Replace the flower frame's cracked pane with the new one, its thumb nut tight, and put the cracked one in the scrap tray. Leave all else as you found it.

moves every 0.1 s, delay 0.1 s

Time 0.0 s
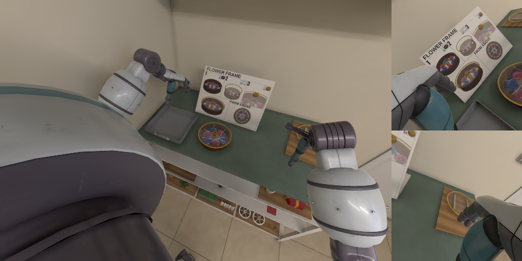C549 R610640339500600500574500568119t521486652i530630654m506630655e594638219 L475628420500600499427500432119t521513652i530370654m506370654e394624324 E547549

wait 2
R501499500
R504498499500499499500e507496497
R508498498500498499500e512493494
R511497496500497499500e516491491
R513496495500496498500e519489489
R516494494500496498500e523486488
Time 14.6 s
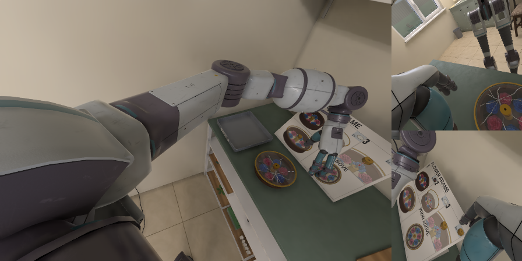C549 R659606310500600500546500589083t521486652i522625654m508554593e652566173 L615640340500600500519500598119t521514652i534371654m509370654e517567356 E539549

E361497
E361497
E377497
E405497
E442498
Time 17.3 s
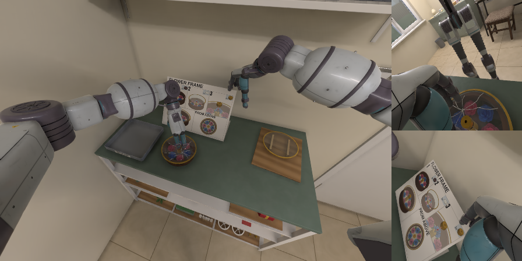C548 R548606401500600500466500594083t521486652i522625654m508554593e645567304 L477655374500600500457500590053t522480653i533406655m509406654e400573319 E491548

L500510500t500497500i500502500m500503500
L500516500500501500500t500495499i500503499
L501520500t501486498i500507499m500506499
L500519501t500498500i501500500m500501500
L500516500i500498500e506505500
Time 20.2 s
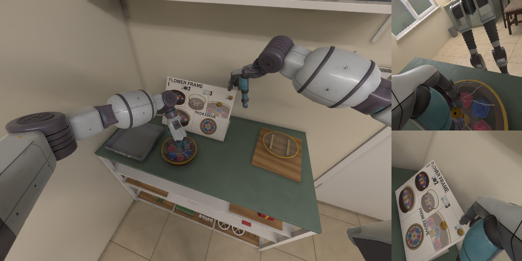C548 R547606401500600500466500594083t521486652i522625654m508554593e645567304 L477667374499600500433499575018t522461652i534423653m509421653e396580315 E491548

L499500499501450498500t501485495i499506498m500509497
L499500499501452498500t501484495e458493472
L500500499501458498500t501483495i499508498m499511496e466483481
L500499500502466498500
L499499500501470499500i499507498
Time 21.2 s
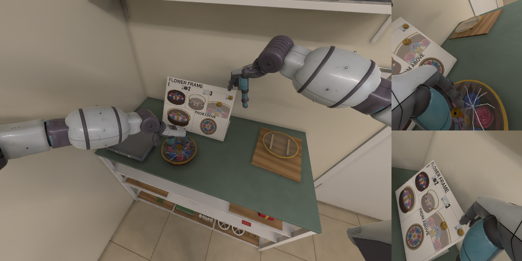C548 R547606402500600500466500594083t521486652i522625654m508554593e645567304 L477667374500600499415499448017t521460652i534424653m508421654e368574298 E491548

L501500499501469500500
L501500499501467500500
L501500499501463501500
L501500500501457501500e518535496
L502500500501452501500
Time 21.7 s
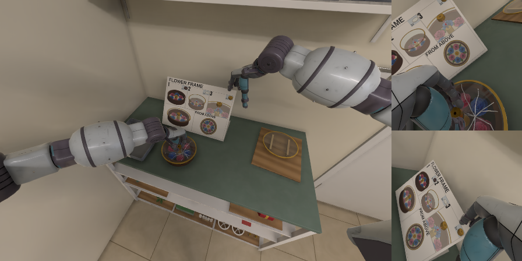C548 R547606402500600500466500594083t521486652i522625654m508554593e645567304 L477667374501600499458499409017t521460652i534424653m508421654e369592289 E491548

L502500500501449502500e536534509
L501500501501448502500
L501500501500449502500e547524519
L501500500500458502500e541515519
L501500500500477503500
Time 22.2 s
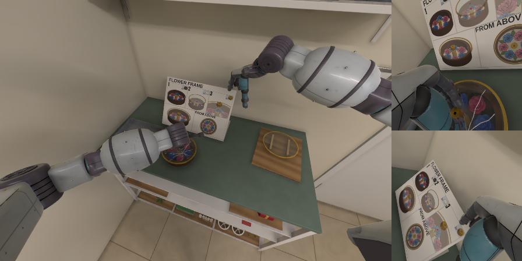C548 R547606402500600500466500594083t521486652i522625654m508554593e645567304 L478667374502600500545499411017t522460652i534424653m508421654e387609293 E491548

hold
hold
Lt500489497i499504499m500508497
L500500499t500494499i499502500m500504499
Lt500499500i500501500m500501500
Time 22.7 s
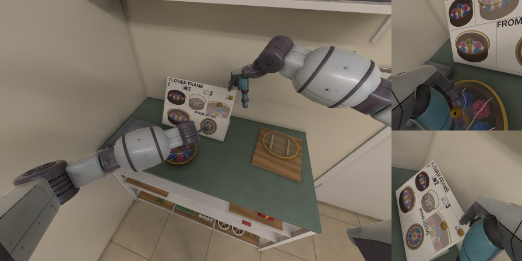C548 R547606402500600500466500594083t521486652i522625654m508554593e645567304 L478667374500600500562500422018t522460652i534423654m508421654e393611296 E491548

L500500499500500500500t500500499i500500499m500500499
Lt500500499i500500499m500500499
Lt500501500i500499500m500500499
Lt500501500i500499500m500499500
Lt500505500i500496500m500496500
Lt500507500i500493500m500494500
Lt500506501i500493501m500495501
Lt500504501i500496501m500498501
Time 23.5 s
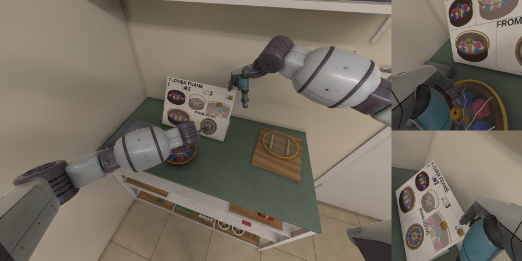C548 R547606402500600500466500594083t521486652i522625654m508554593e645567304 L478667374500600500562500422029t522466652i534418653m508416654e393611296 E491548

L500500500500510500500i500499501m501501501
L499500500500531500500t500501500e468482492
L498499499500548500500
L497499498499555499500e450465484
L498499498499555498500
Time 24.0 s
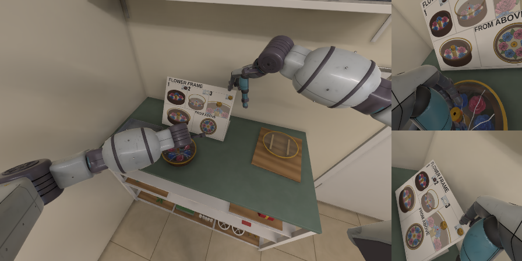C548 R547606401500600500466500594083t521486652i522625654m508554593e645567304 L478667374498600500528500404035t522469653i534414655m509414655e383604293 E491548

L498499499500551498500e465463492
L499501500500547498500
L498499501499540498500
L498499501499534498500
L499500501499532498500e498465514
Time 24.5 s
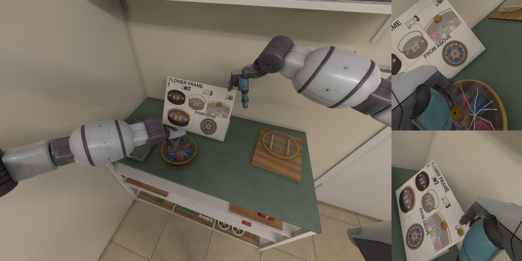C548 R548606401500600500466500594083t521486652i522625654m508554593e645567304 L477667373498600500443499418035t522470653i534414655m509415655e368586292 E491548

L498499502499531498500
L498499503499528499500e506474516
L499501502499527499500
L499500502499527500500
L499499502499529500500e513504510
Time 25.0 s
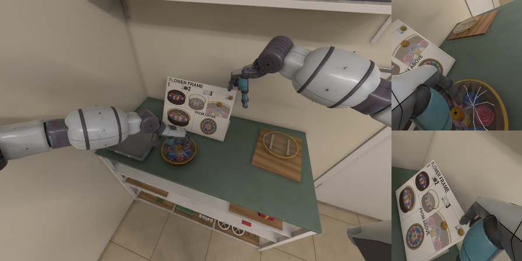C548 R547606401500600500466500594083t521486652i522625654m508554593e645567304 L477667374499600501409499459035t522470653i534414655m509415655e369573299 E491548

L500500501499532500500
L501500501499535500500
L501501501499540500500e530512519
L501500502499548500500
L501500502499554501500e550502533
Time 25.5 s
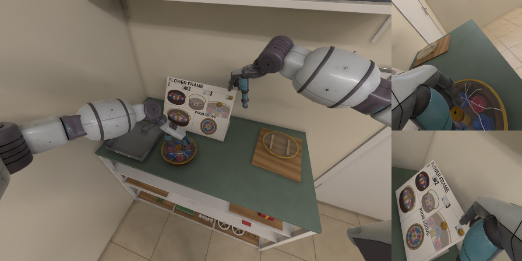C548 R548606402500600500466500594083t521486652i522625654m508554593e645567305 L477667374500600501402500519035t522470653i534414655m509415655e379578305 E491548

L502501501498556502500
L502499502499556502500e557493533
L502499501499556502500
L501499501500556502500e551488524
L502500501500556502500
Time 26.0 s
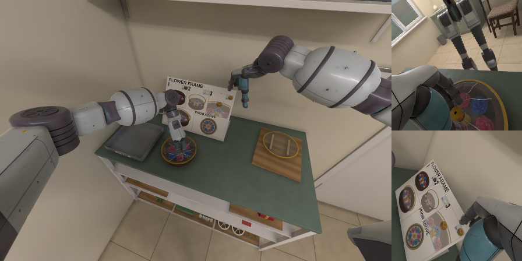C548 R547606401500600500466500594083t521486652i522625654m508554593e645567304 L476667375502600501463500593035t522470653i534414655m509415655e404577320 E491548

L501499502500545503500e534486515
L501500500499524503500
hold
L500500500500501501500
hold
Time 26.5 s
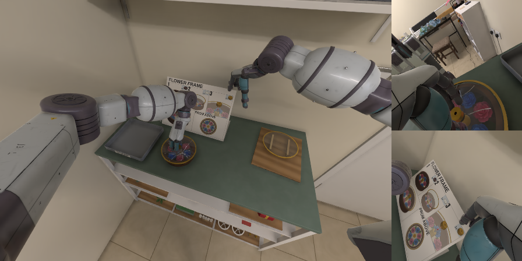C548 R547606401500600500466500594083t521486652i522625654m508554593e644567304 L477666375500600500523500597035t522470653i534414655m509415655e417573326 E491548

Lt500497500i500504500m500504500
L501500499t500494500i500506500m500506500
Lt500496500m500506500
L500500499t500496500i500506500m500506500
Lt500497500m500501500
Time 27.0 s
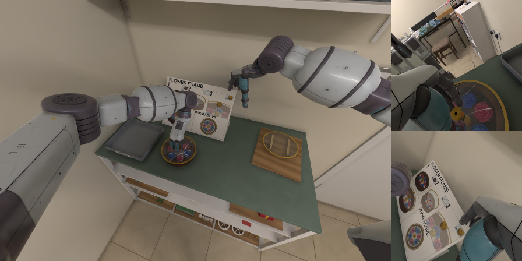C548 R547606401500600500466500594083t521486652i522625654m508554593e645567304 L477667375500600500523500597026t522465653i534419655m509420655e417573326 E491548

Lt499497500
Lt500501500m500502499
Lt500494499i499504499m499507498
L500500500500490500500t501486496i498508497m499510496
L500500500500469500500t502480493i498511496m499512495
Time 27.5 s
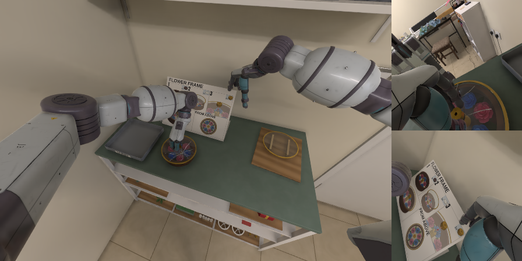C548 R547606401500600500466500594083t521486652i522625654m508554593e645567304 L477667374500600500522500598020t522463653i534423655m509422655e417573326 E491548

L499501500500452499500t502481494e468511487
L499501499501445499500t501481494
L499500499501444499500m499511496e451509477
L498501499500444498500
L499501500501444498500e446505469
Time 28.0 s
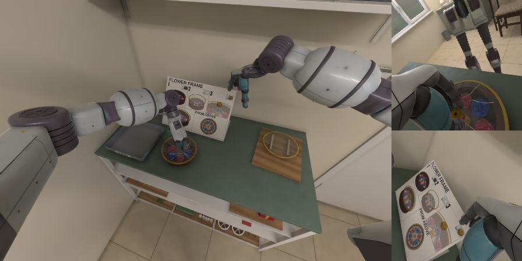C548 R547606401500600500466500594083t521486652i522625654m508554593e645567304 L477667374498600500439499579018t521462652i534425654m509423654e401578319 E491548

L499501499501445498500
L499501499501449498500e452495470
L499500500501456498500
L499500500501462498500e471481484
L499501500501466499500
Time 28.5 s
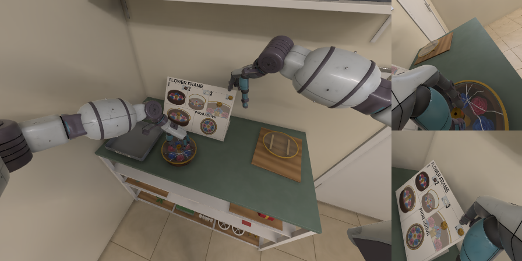C548 R548606401500600500466500594083t521486652i522625654m508554593e645567304 L477667374499600499400499500018t521462652i534425654m508423654e377576305 E491548

L499501500501471499500
L499501499501474499500
L499500498501475499500e490492494
L500501498501476500500e490510488
L501501498501474500500e490532480
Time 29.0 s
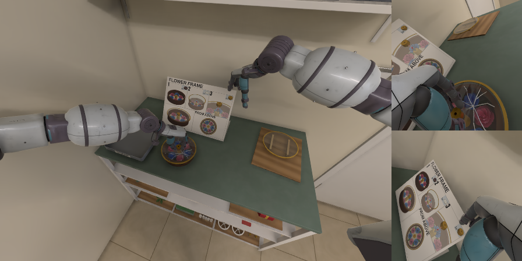C548 R547606401500600500466500594083t521486652i522625654m508554593e645567304 L477667374500600499413499451018t521462652i534425654m508423655e370567301 E491548

L501501498501471500500e493541477
L501501498501469500500
L501501498500466501500
L501501499500461501500
L502501499501456501500e518536497
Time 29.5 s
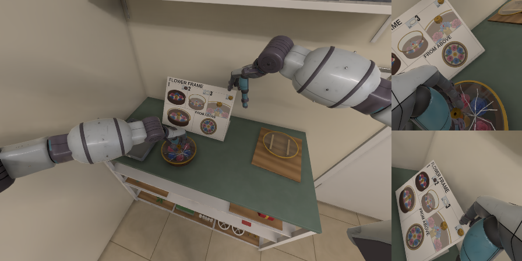C548 R547606402500600500466500594083t521486652i522625654m508554593e645567304 L477667374501600499454499411017t521461652i534425654m508423655e368585292 E491548

L502502499501450501500
L502502500501447502500e539536511
L502502500501445502500
L502502500500447502500e550526520
L502501499500464502500
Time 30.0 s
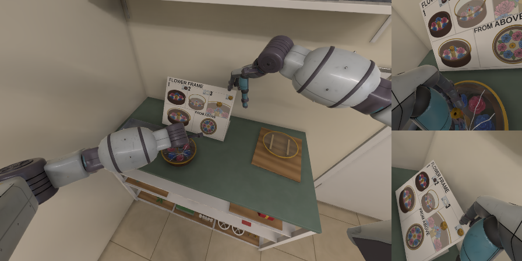C548 R547606402500600500466500594083t521486652i522625654m508554593e645567305 L477667374502600500544499410017t521461652i534425654m508422655e383604294 E491548

Le517502511
hold
hold
Lt502485496i499507498m500510496
Lt500494499i499503500m500504499
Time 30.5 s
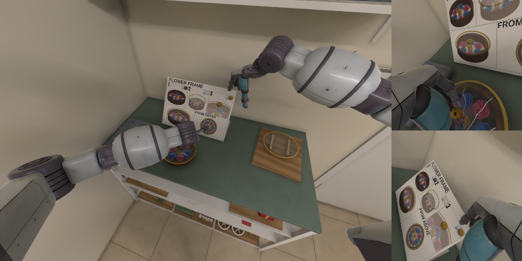C548 R548606401500600500466500594083t521486652i522625654m508554593e645567304 L478667374501600501562500422017t521461652i534425654m508423655e392606298 E491548

Lt500501500i500499500m500499500
hold
Lt500501500
Lt500501500i500500499m500499500
Lt500503500i500498500m500498500
Lt500507500i500492500m500493499
Li499491500m501493499
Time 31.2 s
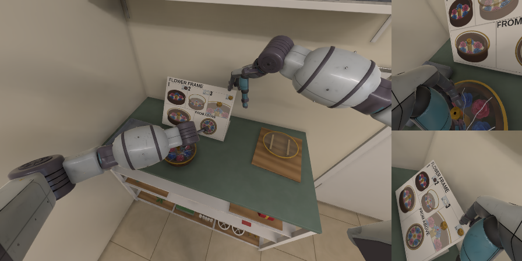C548 R548606401500600500466500594083t521486652i522625654m508554593e645567304 L478667374500600500562500421023t521464653i534422654m508419655e392606298 E491548

Lt501504500i499492500
L500500500500502500500i500497500m501499500
L500500500500520500500t501500501i500500501
L499500499500541500500e461476489
L497499498500553500500m500501500
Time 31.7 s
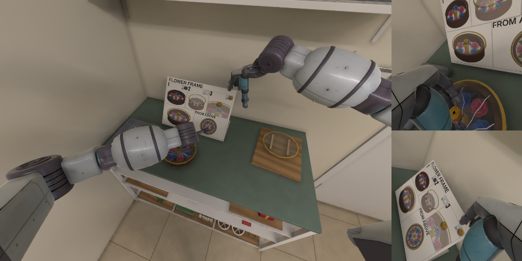C548 R547606401500600500466500594083t521486652i522625654m508554593e645567304 L478667374500600500553500415036t522469653i534413654m509413654e389605297 E491548

L497500498499555499500t499501500e454465484
L497500499499552498500
L498500499499549498500e471462494
L498500500500543498500
L498500501500537498500
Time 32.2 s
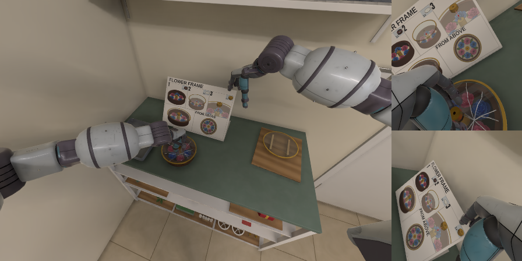C548 R548606402500600500466500594083t521486652i522625654m508554593e645567305 L478667373498600500462499407036t521470653i533414655m509414654e370587293 E491548

L498500501499532498500i500501500
L498500501499530498500e502460518
L498499501499528499500
L498499503499526500500
L499500502499524500500
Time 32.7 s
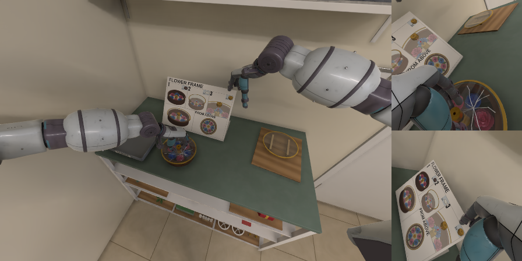C548 R547606402500600500466500594083t521486652i522625654m508554593e645567304 L477667373499600501417500445036t521470653i533415655m509414654e368569299 E491548

L499500502499524500500e507516501
L499500501499527500500i500499500
L499500500499532500500
L500500501499535500500
L501501501499540500500
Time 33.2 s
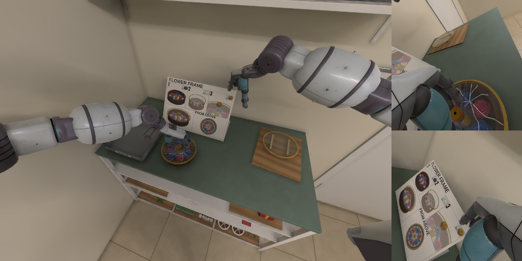C548 R548606402500600500466500594083t521486652i522625654m508554593e645567305 L477667374500600501400500492036t521470653i533414655m509414654e373575302 E491548

L501501502499547501500
L501500502499553502500e549502533
L501500502499555502500
L500500502499555502500e556492533
L500499502499555503500
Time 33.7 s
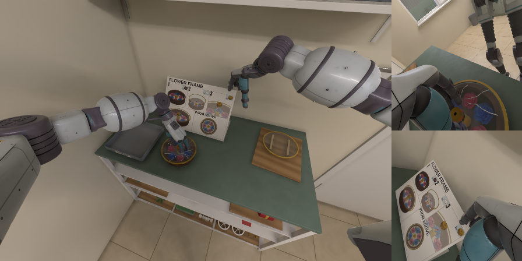C548 R548606401500600500466500594083t521486652i522625654m508554593e645567304 L477667374502600501429501571036t521470653i533414655m509414654e393580314 E491548

L500499502500556503500e551486525
L502500501500556503500
L501499502500546503500
L500499501500524503500
hold
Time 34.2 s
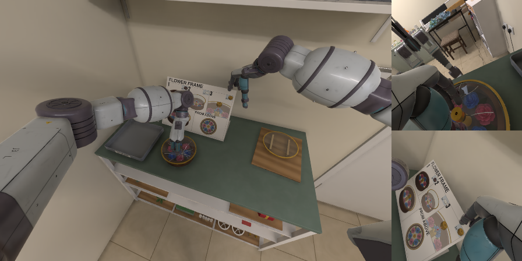C548 R547606401500600500466500594083t521486652i522625654m508554593e645567304 L477667374502600499518500598036t521470653i533414655m509414654e415575325 E491548

hold
hold
hold
L501500501t500499500i500502500m500501500
L501500501t500495500i500505500m500504500
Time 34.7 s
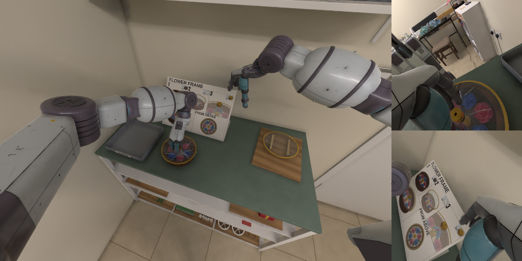C548 R548606401500600500466500594083t521486652i522625654m508554593e645567304 L477667374500600500523500597036t521470653i533414655m509414654e417574325 E491548

Li500506500m500507500
Lt500495500i500506500m500504500
Lt500496500i500506500m500504500
Lt500496500m500504500
Lt500496500i500501499m500501500
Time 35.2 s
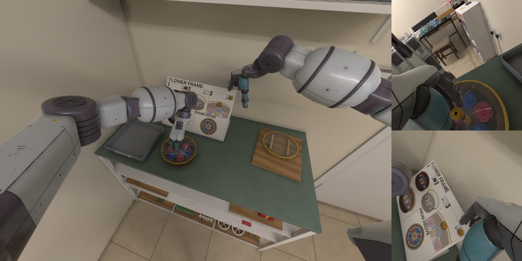C548 R548606401500600500466500594083t521486652i522625654m508554593e645567304 L477666375500600500523500597024t522464653i534421655m509420654e417574325 E491548

L500500501500497500500t500496499i500503499m500501499e499497500
L500501500500478500500t501488497i499507498m499505498e489502496
L500501500501457500500t501484495i499510497m499508497
L499501499500447499500t502484495i498510497e461513483
L499501499500444498500t502483495i498511497m500508497
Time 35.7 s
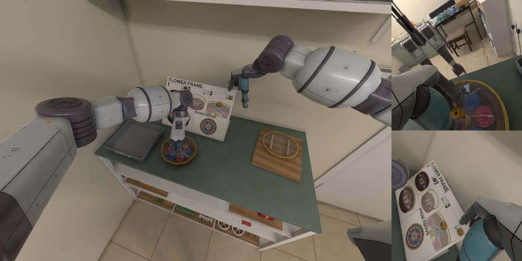C548 R547606401500600500466500594083t521486652i522625654m508554593e644567304 L477667374499600500493499600019t521461653i534423655m509422654e412575323 E491548

L499501498501444498500t502483494e448509473
L499501498501444499500
L500501499501444498500e446503467
L500501499501445497500
L500500499501453497500e457495472
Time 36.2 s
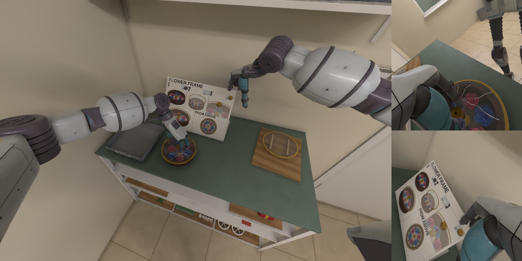C548 R547606402500600500466500594083t521486652i522625654m508554593e645567305 L477667374498600500412498547018t522461652i534424655m509423653e387579311 E491548

L500500499501461498500e468486482
L500501499501465499500e476478488
L500501499501468499500
L500500499501472499500
L501501499501474499500e490491494
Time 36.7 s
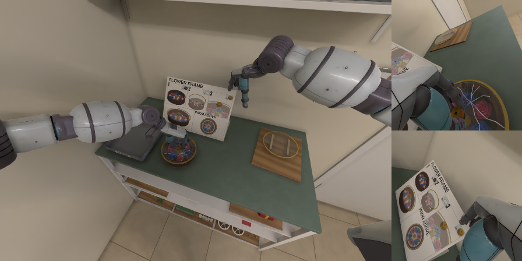C548 R547606402500600500466500594083t521486652i522625654m508554593e645567304 L477667374499600499403499476018t522461652i534424655m509423654e372571302 E491548

L501501499501475499500e490507489
L502501498501474499500e490528481
L502501498500471500500e492541478
L502501498500469500500
L502501499501468500500
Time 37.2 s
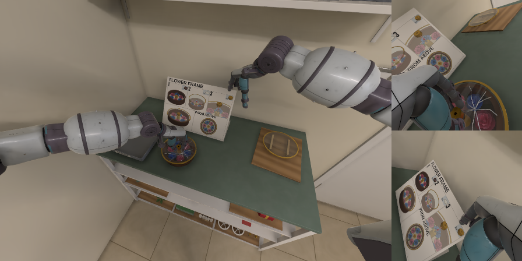C548 R548606401500600500466500594083t521486652i522625654m508554593e645567304 L477667374500600499426499433018t520461652i534424655m509422654e367578295 E491548

L503501499501463501500
L503501499501457501500e518536495
L503501500501452501500
L503501500501448501500e537536509
L503501501500445502500
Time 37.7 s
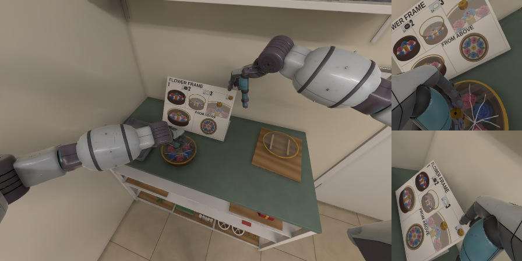C548 R548606402500600500466500594083t521486652i522625654m508554593e645567304 L478667374501600499489499401018t520461652i534424655m509422654e373596291 E491548

L503501501500444502500e553531519
L502501500500458502500t505482495e542517519
L502501500500480503500
hold
hold
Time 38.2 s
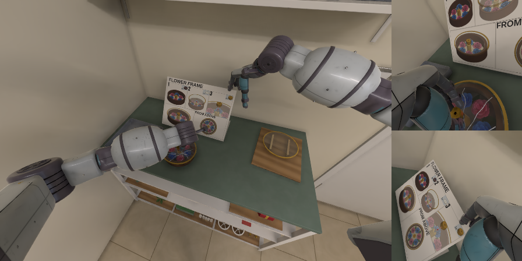C548 R547606401500600500466500594083t521486652i522625654m508554593e644567304 L477667374501600500562499421018t521461652i534424655m509422654e391608297 E491548

Lt504484495i498509497
Lt501492498i499504499m500504499
L501501500500500500500t499500500i500501500m500500501
Lt500501500i500499500m500499500
Lt500501500
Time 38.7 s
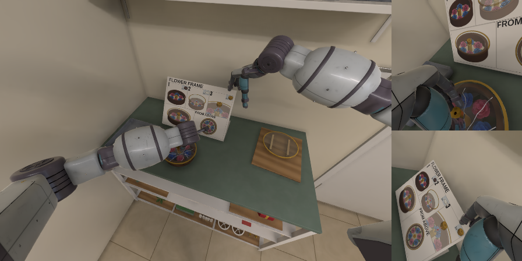C548 R548606401500600500466500594083t521486652i522625654m508554593e645567304 L478667374500600500562500422020t521462653i534423655m509421654e392608298 E491548

Lt500501500i500499500m500499499
Lt500501500i500499500m500499500
Lt500506500i500494500m500495500
Lt500507500i499491499m500493500
Lt501505500m500493500
Li500497500m500498501
L500500500500514500500t500501501
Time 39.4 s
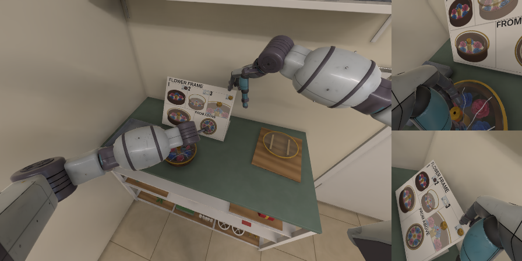C548 R548606401500600500466500594083t521486652i522625654m508554593e645567304 L478667374500600500562500422035t521469653i534414654m509413654e393608298 E491548

L499500500500536500500m500502500e465478491
L498499499500551500500
L497499497499555499500e452464484
L497500497499553498500
L497499499500550498500e468463492
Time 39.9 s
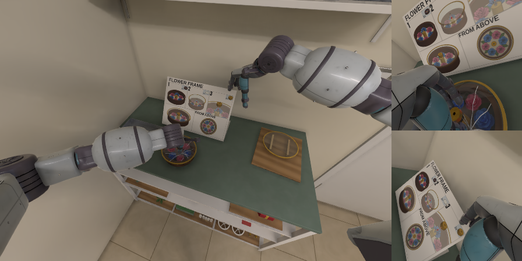C548 R548606401500600500466500594083t521486652i522625654m508554593e645567304 L478667374498600500504500400036t521470653i534414655m509414654e377597294 E491548

L499500499499546498500
L499499501499539498500
L498499502499533498500
L498499501499531498500e499464515
L498499501499529498500e504463518
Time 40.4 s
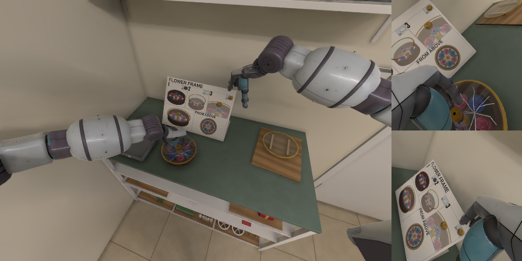C548 R547606402500600500466500594083t521486652i522625654m508554593e645567304 L477667373498600500432499426036t521470654i534414655m509414654e368579295 E491548

L498499502500527499500
L499500502500525500500
L499501502499525500500e508512504
L499500502499527500500e510525501
L499500501499532500500
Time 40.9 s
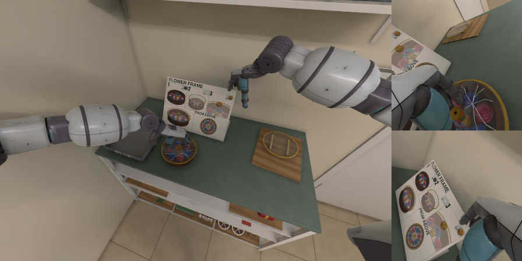C548 R547606402500600500466500594083t521486652i522625654m508554593e645567304 L477667374499600501405499468036t521470654i534414655m509414654e370571301 E491548

L500500501499535500500
L501500501499539500500
L501501501498547501500e539507527
L501500502499553501500
L501499502499555501500e555495534
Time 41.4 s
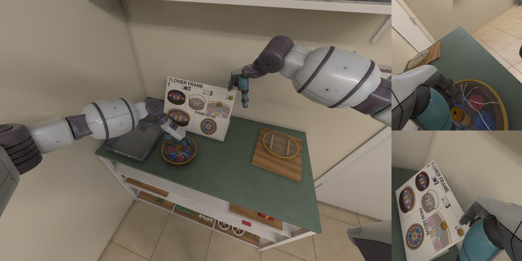C548 R548606401500600500466500594083t521486652i522625654m508554593e645567304 L477667374501600501406500535036t521470654i534414655m509414654e383580307 E491548

L501499501499556502500
L501499502499556503500e557489530
L502502500499556503500
L502500502500556503500e545486522
L501498502500547503500
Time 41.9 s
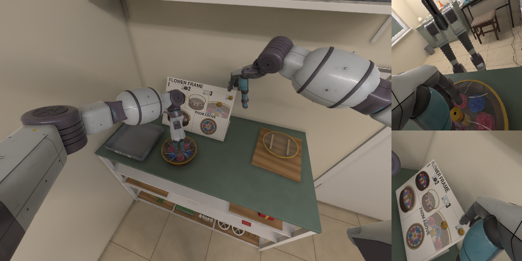C548 R547607401500600500466500594083t521486652i522625654m508554593e645567304 L477667374502600500480500598036t521470654i534414655m509414654e408578321 E491548

L500498501500526503500
L499500500500509502500
hold
hold
Lt500496500i500503500m500502500
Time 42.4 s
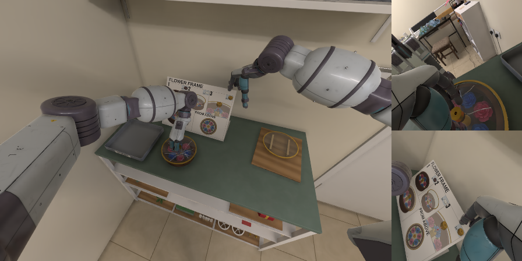C548 R548606401500600500466500594083t521486652i522625654m508554593e645567304 L477666375501600500524500597036t521470654i534414655m509414654e417574325 E491548

Lt500494500i500505500m500505500
Li500505500
Lt500495500i500505500m500505500
Lt500495500i500505500m500505500
Lt500499500i500501500m500501500
